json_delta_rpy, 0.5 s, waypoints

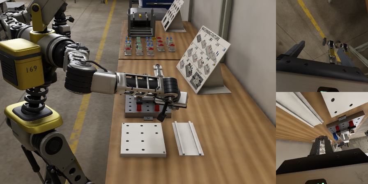R 281 -522 134, 64 37 -67, -51 86 0, 16. L 322 321 181, 0 0 -100, 0 -100 0, 110. Base. Camera -603 -1214 690, 64 65 -41, 72 -70 2

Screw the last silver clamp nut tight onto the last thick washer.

{"right": {"position": {"x": 75.5, "y": 127.6, "z": 6.9}, "rotation": {"roll": -0.1, "pitch": 0.1, "yaw": 32.8}, "grip": 0.00}, "left": {"position": {"x": -0.1, "y": 0.0, "z": 0.0}}, "base": {"forward": -0.2, "left": 0.0, "turn_left": 0.0}}
